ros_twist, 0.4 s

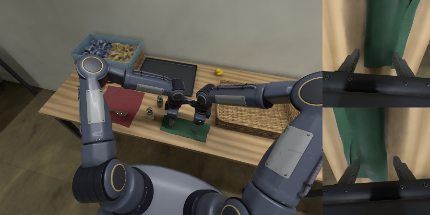R 446 -62 50, 0 0 -100, 100 0 0, 71. L 443 62 49, 0 0 -100, -100 0 0, 70. Base. Head 15 55. Camera 43 19 712, 55 15 -82, 26 -97 0

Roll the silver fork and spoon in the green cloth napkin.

right_twist: {linear: {x: -0.002, y: -0.001, z: -0.062}, angular: {x: 0.00, y: 0.00, z: 0.00}}
right_gripper: {position: 0.070}
left_twist: {linear: {x: 0.002, y: -0.001, z: -0.060}, angular: {x: 0.00, y: 0.00, z: 0.00}}
left_gripper: {position: 0.070}
cmd_vel: {linear: {x: 0.000, y: 0.000}, angular: {z: 0.000}}
head: {pan: 0.00, tilt: 0.00}
